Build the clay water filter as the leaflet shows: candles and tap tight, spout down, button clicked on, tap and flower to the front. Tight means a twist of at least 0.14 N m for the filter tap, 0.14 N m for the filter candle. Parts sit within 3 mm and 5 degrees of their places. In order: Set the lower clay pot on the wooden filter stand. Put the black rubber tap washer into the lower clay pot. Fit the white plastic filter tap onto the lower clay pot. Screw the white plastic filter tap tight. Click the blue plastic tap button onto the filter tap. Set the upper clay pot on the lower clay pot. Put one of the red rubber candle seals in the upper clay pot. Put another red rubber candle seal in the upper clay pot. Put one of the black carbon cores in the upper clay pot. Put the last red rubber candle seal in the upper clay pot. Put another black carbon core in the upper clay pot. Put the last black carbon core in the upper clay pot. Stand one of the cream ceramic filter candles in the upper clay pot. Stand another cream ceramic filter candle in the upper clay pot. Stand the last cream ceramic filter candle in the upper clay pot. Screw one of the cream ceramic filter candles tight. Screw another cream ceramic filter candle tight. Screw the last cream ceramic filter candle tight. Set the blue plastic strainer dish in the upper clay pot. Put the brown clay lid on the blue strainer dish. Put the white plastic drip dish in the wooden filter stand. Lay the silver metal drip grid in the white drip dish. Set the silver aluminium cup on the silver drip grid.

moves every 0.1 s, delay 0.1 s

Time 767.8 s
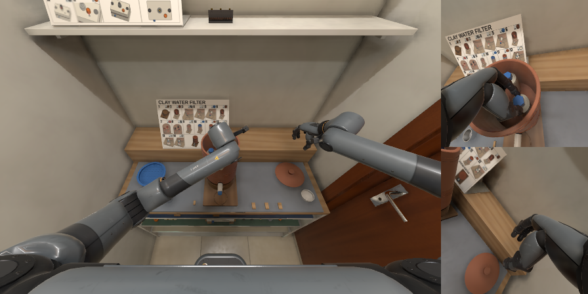C550 R594628364508600501472501596052t517512624i527581625m506581624r487541566e628560257 L510635359530595497537485408010t516475624i525440626m506456571r487460563e434608282 E500550

L501501500499519500500m500500497r500500497
L501501500499519500500
L501501500499519499500m500500497r500499497
L500501500499519499500
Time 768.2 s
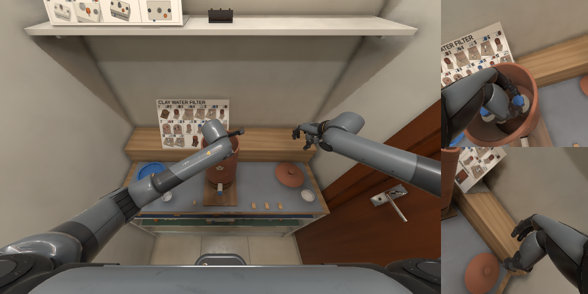C550 R594628364508600501472501596052t517512624i527581625m506581624r487541566e628560257 L510635360527595488510485402010t515474624i525440626m506456568r487460560e429605283 E500550

L500501500499519500500
L500501500499519500500t504484496m500499498r500499498
L500501499499519500500
L500501499500519500500
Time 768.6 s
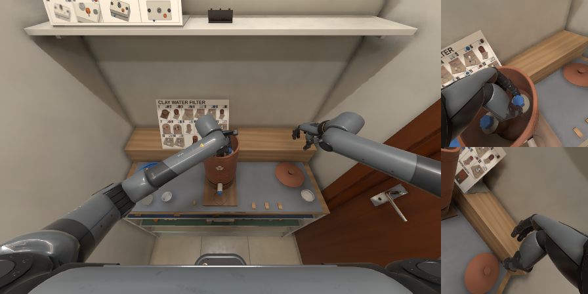C550 R594628364508600501472501596052t517512624i527581625m506581624r487541566e627560257 L511635360523595480482484403010t515474624i525440626m506455565r487458557e426602285 E500550

L501501499500519500500
L500501499499517500500
L500501499499513500500
L500501498499508501500
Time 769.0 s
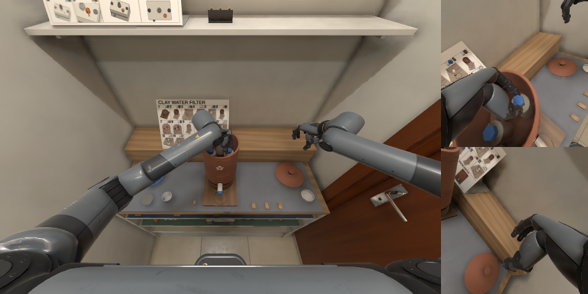C550 R594628364508600501472501596052t517512624i527581625m506581624r487541566e627560257 L511635360518595475457485411010t516474624i525440626m506455564r487458556e425599288 E500550

L499501498
Le498497502
hold
hold
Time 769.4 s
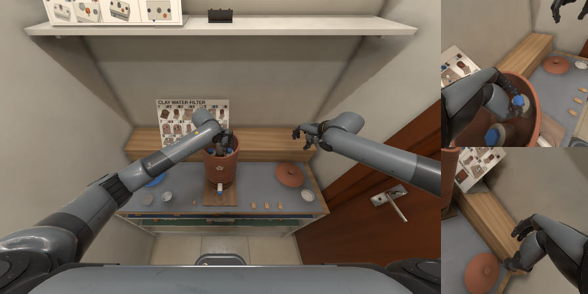C550 R594628364508600501472501596052t517512624i527581625m506581624r487541566e627560257 L511635360516595475453485413010t516474624i525440626m506455564r487458556e425598289 E500550

Lt502492499i499510497
Lt500501500i500501500
Li500499500
Lt500502500i500498500
Lt500502500
Lt500503500i500498500
R500500500 Lt501506500i501490499m500501504r500501504
Lt501503500i501490498m500501507r500501505
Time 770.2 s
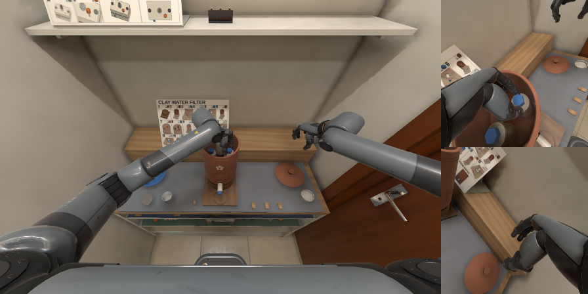C550 R594627364508600501472501596052t517512624i527581625m506581624r487541566e627560258 L511635360516595474453484413017t515478624i525434627m506455565r487458557e425598290 E500550

Lt501500500i501492498m500501507r500501505
Lt501497500i500500499m500500506r500501506
L500499500500498500500i500503500m500500504r500501505
L500499499500494500500r500500504
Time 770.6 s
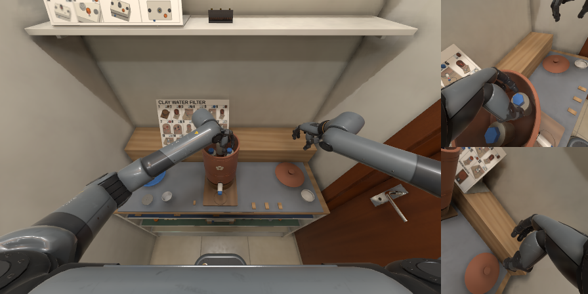C550 R594628364508600501472501596052t517512624i527581625m506581624r487541566e628560257 L511635360516595474454484413019t517478624i526429625m506456573r487460565e425598289 E500550

L499500499500490500500t500499500r500500502
L499500499500486500500i500501500m500500501
L499500498500483500500
L499500498501483500500
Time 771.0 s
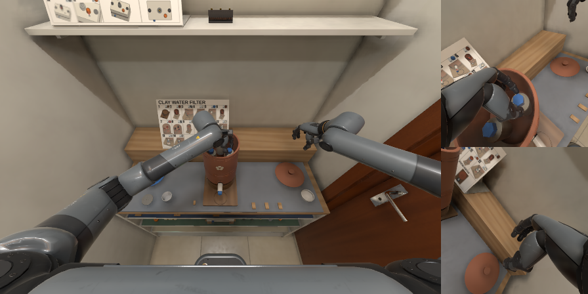C550 R594628364508600501472501596052t517512624i527581625m506581624r487541566e628560258 L511635359521595478473484405017t517477624i526431625m506456575r487460566e426601287 E500550

L499500498501483500500
L499500498500483500500
L499500499500484500500
L499501499500484500500
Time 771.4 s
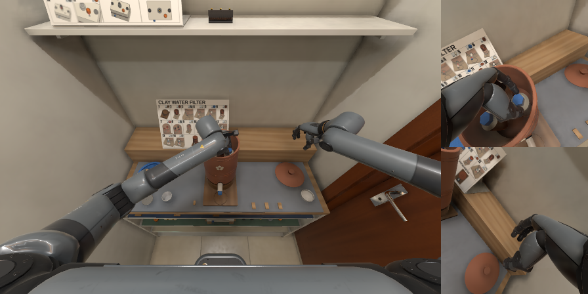C550 R594627364508600501472501596052t517512624i527581625m506581624r487541566e627560258 L510635359526595484498484401017t517477624i526431625m506456575r487460566e428604284 E500550

L500501498500483500500
L500500498500483500500
L500500498500484500500
L499500498500484501500e509503499
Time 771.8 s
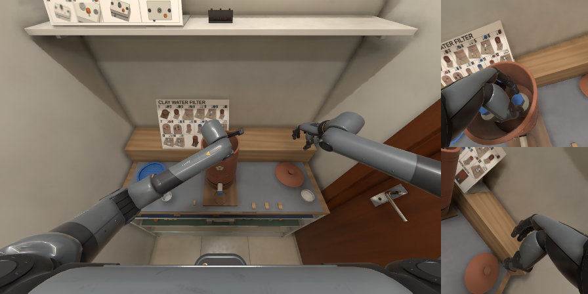C550 R594628364508600501472501596052t517512624i527581625m506581624r487541566e627560258 L510635359530595492524484404017t517477624i526431625m506456575r487460566e432608282 E500550

L500500498500483501500e510502500
L500500499500483500500
L500500499500485500500
L500500499500489500500
